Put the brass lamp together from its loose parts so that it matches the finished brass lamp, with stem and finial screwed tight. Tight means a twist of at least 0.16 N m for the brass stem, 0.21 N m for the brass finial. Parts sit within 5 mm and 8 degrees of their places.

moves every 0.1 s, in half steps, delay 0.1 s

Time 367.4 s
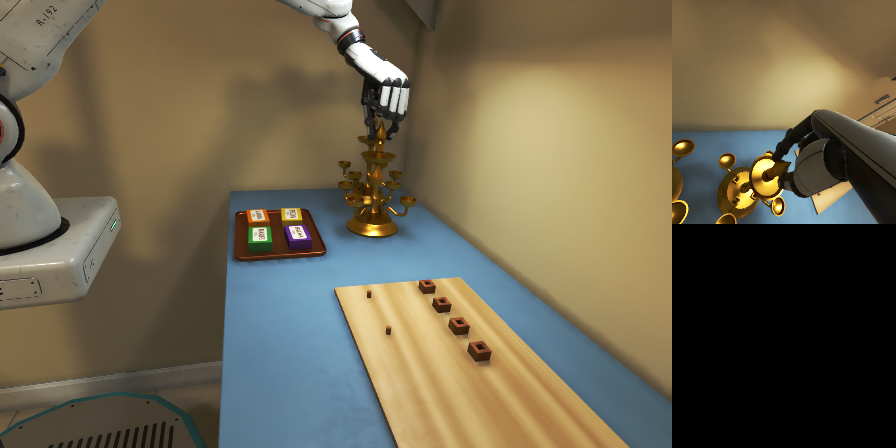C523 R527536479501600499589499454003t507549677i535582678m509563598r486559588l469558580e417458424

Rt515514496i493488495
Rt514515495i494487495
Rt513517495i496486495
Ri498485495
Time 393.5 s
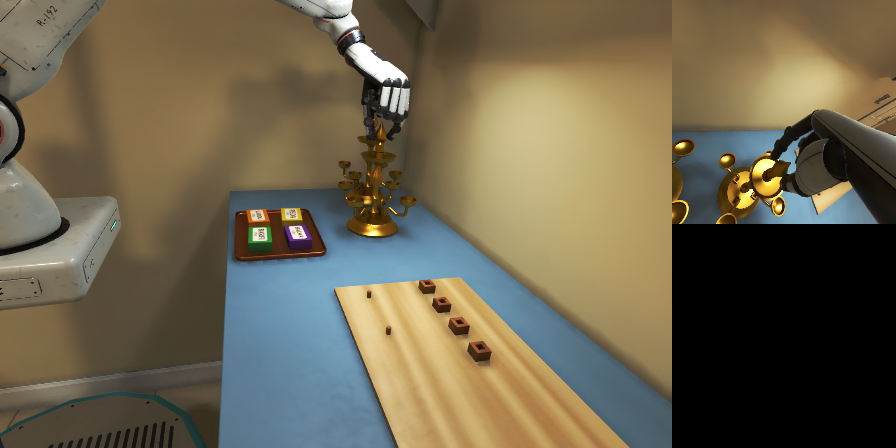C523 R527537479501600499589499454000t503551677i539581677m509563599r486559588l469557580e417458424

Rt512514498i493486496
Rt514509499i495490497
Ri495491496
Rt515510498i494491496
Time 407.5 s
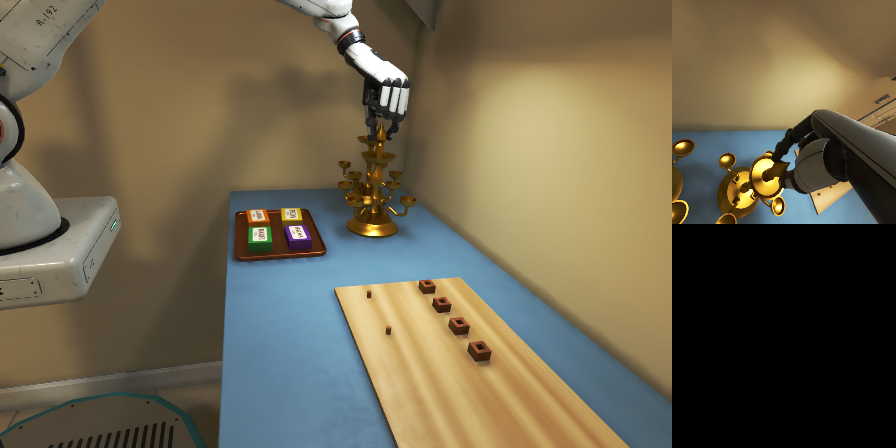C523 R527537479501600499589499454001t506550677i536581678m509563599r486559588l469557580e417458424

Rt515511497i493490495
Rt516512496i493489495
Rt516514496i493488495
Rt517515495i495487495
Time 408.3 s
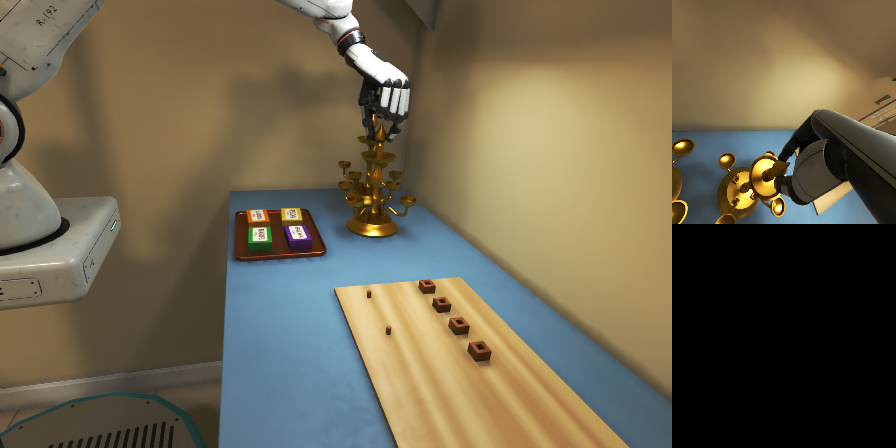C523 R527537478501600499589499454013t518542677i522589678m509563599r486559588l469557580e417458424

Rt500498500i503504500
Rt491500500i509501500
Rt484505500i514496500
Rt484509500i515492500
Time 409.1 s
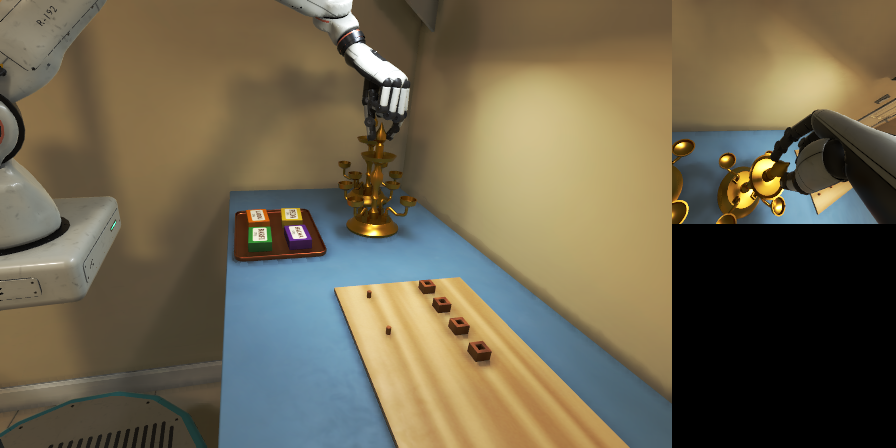C523 R527537479501600499589499454000t504552677i539580678m509563599r486559588l469557580e417458424

Rt513509499i494490496
Rt514509499i495491496
Ri495491496
Rt515510498i494491496
Rt516510498
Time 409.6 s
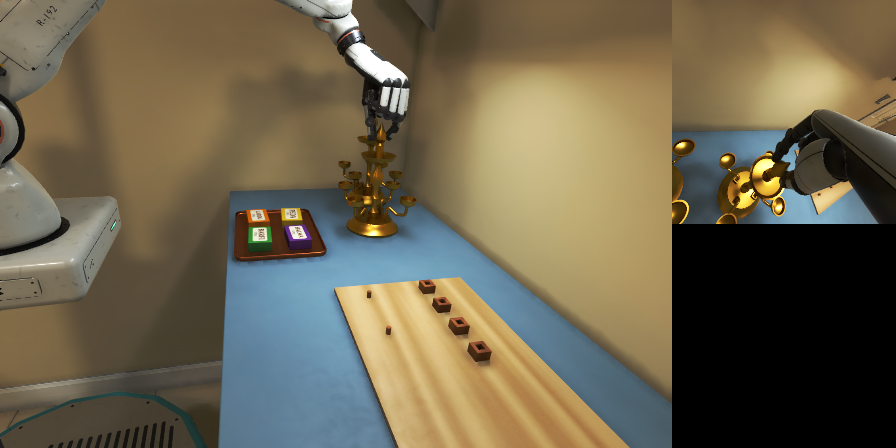C523 R527537479501600499589499454000t504552677i536581678m509563599r486559588l469557580e417458424

Rt518510497i494490495
Ri495490495
Rt519511498i495490496
Ri496490496
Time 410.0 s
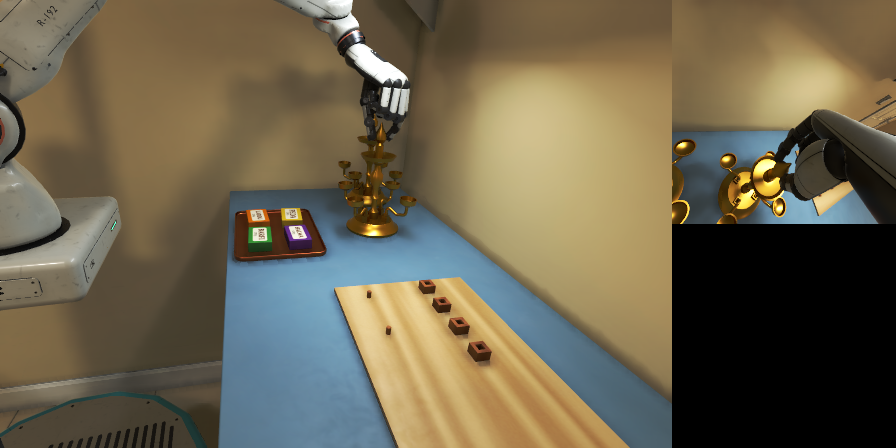C523 R528537479501600499589499455002t505549675i531582677m509563599r486559588l469557580e417458424

Rt514510498i498492497
Rt510501500i499501499
Rt507494501i501507500
Rt506494501i500507501
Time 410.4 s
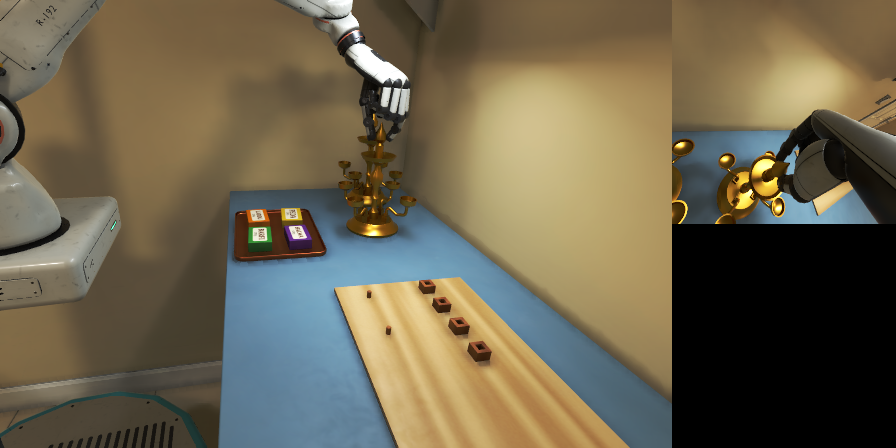C523 R527537478501600499589499454007t509546676i528586677m509563599r486559588l469557580e417458424

Rt506495501i498505501
Rt505498500i495502500
Rt506499500i495501500
Rt499500500i501500500
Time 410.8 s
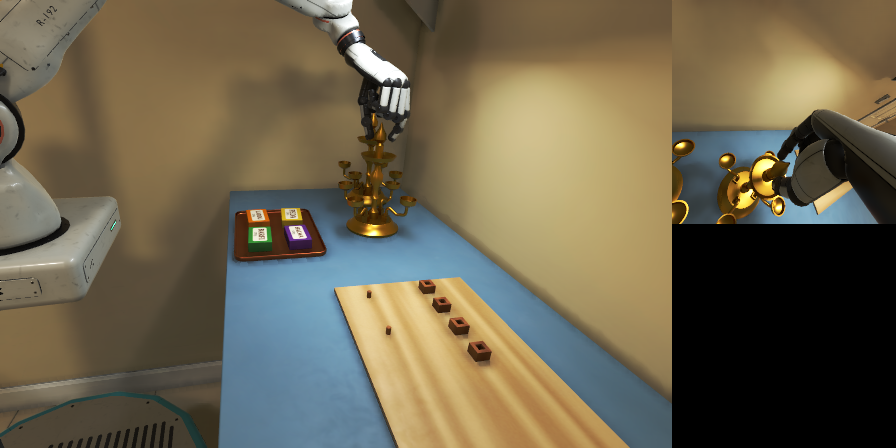C523 R527537479501600499589499454016t517540677i526593678m509563599r486559588l469557580e417458424

Rt501500500i499500500m500500502r500500501l500500501
Rt502500500i497500500m500499506r500500503l501498504
Rl501498504
Rt502499500i498501501r500500502
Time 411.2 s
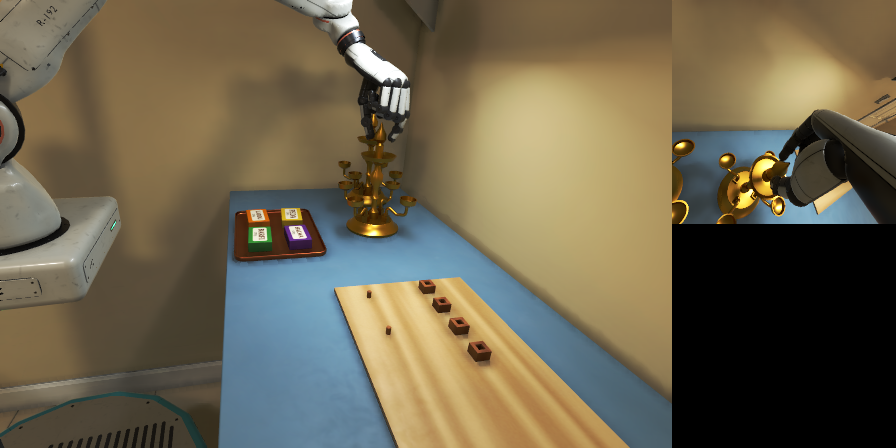C523 R527537479501600499589499454016t521540677i522594678m509562604r486558591l470556583e417458424

Rt500490502i500510502m499500512l500500501
Rt500472503i503524504m498508538
Rt501461501i508542500m497544564r500499501
Rt501462497i509539497m498573555r500499502
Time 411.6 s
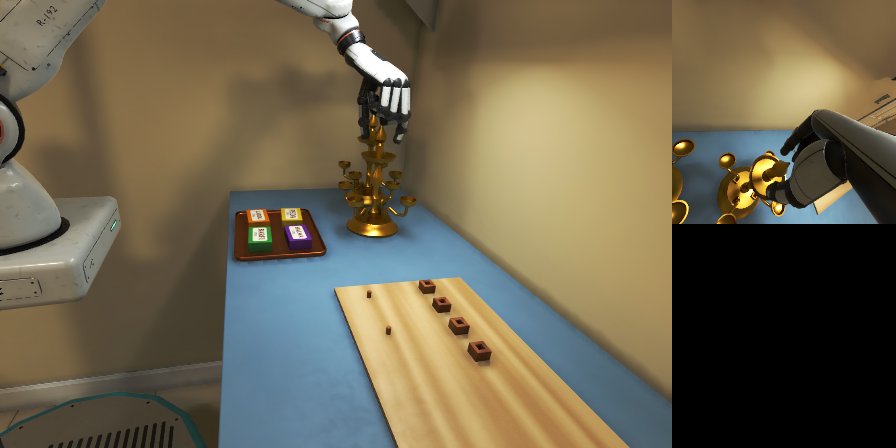C523 R527537479501600499589499454049t521520680i524614682m507565636r486558592l470555584e417458424

Rt501475496i508523496m502564527
Rt500485496i505511497m503533505
Rm502520500
hold
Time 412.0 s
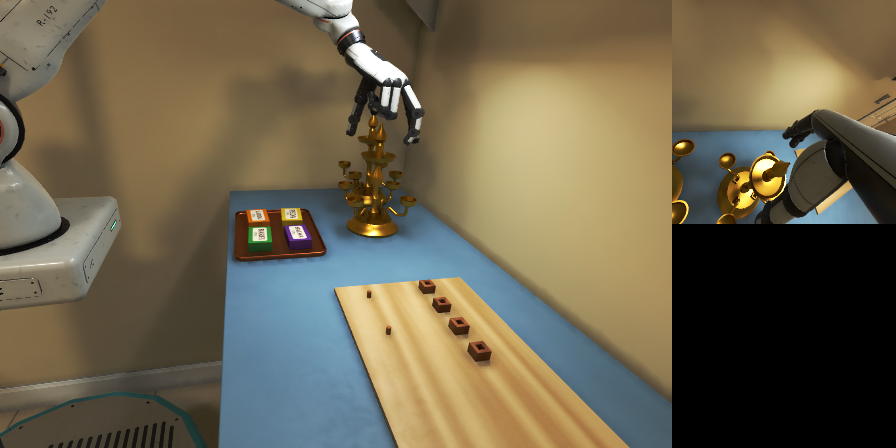C523 R527537479501600499589499454135t522487676i533647677m509638678r486557593l470556584e417458424

Ri500501500
Rt500504502i500497501m500499500
R498500499500490500500t500513502i500489501m500492500
R498500499502476499500t500517502i500486501m500489500
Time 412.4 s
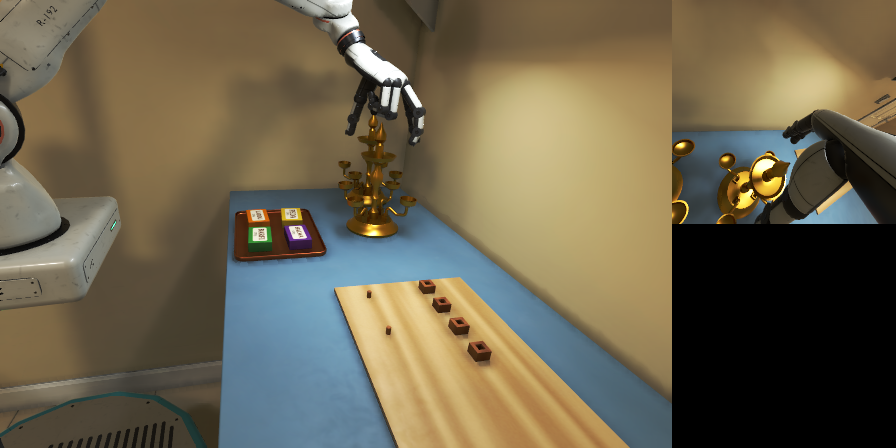C523 R527537479501600499590499457132t521490677i534643678m509645678r486557593l470556584e416458424

R497500497502468501500t500512500i500489500m500489500
R499500496502466501500t500509500i500489500m500488500
R499500496502476499500t500510500i500489500m500488500
Rt500511500i500489500m500488500
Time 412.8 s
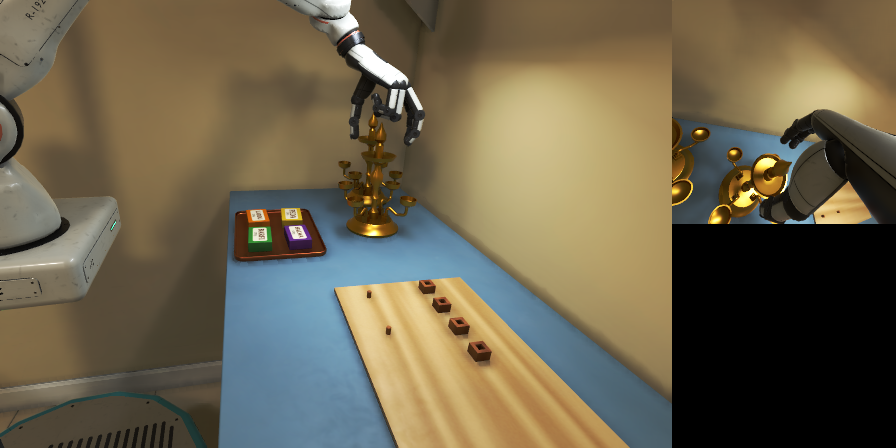C523 R527538478500600500597500478099t522507677i534626678m509629678r486557593l470556584e414454419

Rt500510500i500489500m500488500
Rt500508500i500489500m500488500
Rt500508500i500489500m500488500
Rt500509500i500488500m500488500
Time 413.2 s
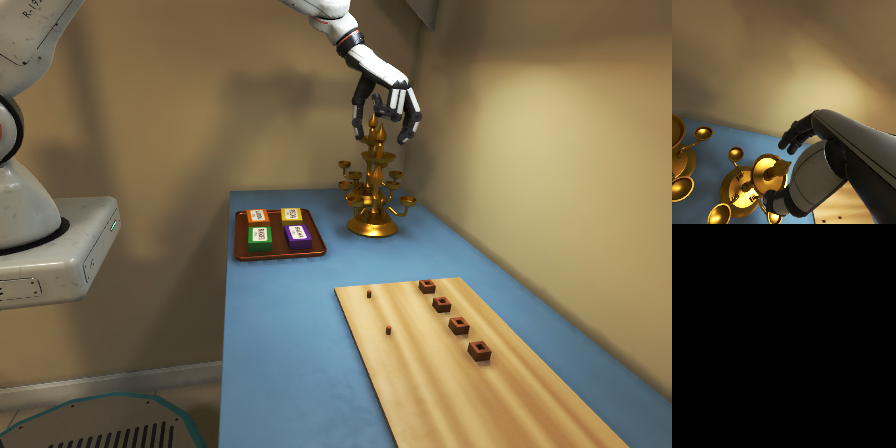C523 R527537478500600500598500478075t522518677i534613678m509615678r486557593l470556584e413453419

Rt500509500i500487500m500488500
Rt500509500i500488500m500488500
Rt500510500i500494500m500494500
Rt500510500i500496500m500494500
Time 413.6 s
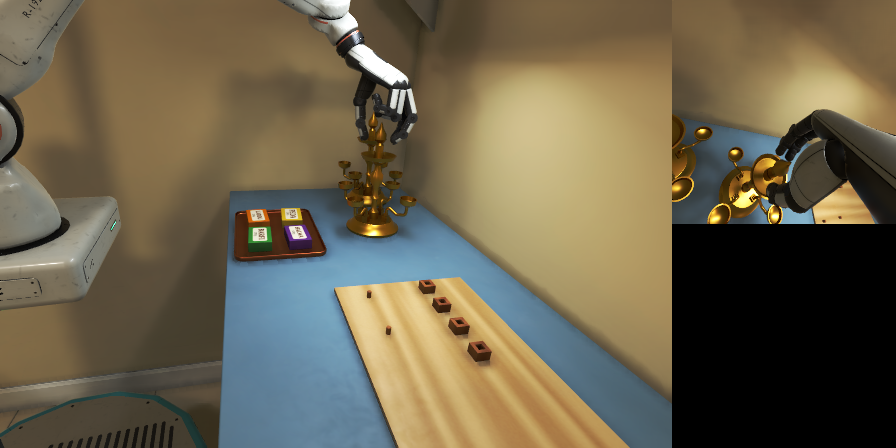C523 R527537478500600500598500478046t522531677i534597678m509599678r486557593l470556584e413453419

Rt500505499i500495499m500496499
Rt500501500i500499500m500499500
Rt500501500i500501500m501500500
Rt500502500
Ri500498500m500499500
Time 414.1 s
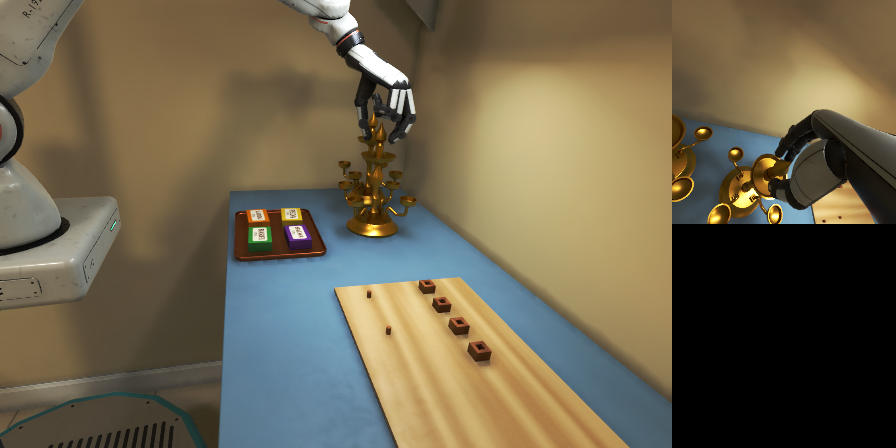C523 R527537478500600500598500478038t522536677i534595678m509596678r486557593l470556584e413453419

Rt500506500i500494500m500495500
hold
Rt500505500i500494500m500495500
Rt500505500i500494500m500495500
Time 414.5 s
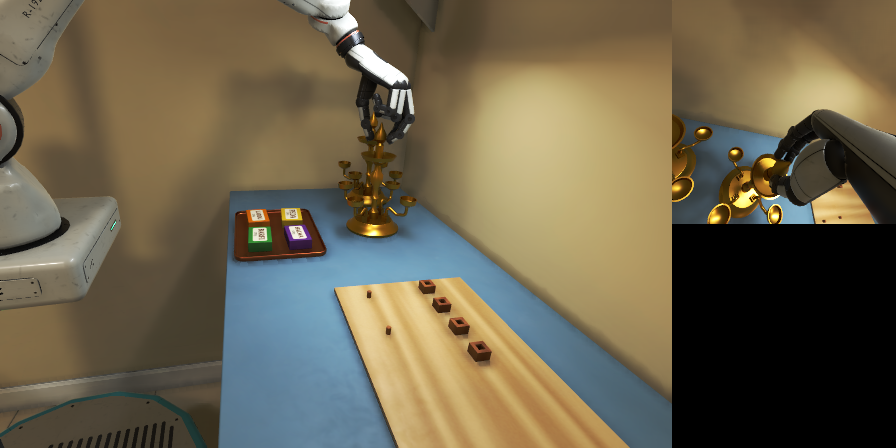C523 R527537478500600500598500478027t522542677i534589678m509591678r486557593l470556584e413453419

Rt499501500i500494500m500495500
Rt500499500i500494500m500495500
Rt500504499i499497499m500499499
Rt502520494i498492496m499493496r500500498l501500498
Rt503534488i497486494m499487494r500500496l501501496
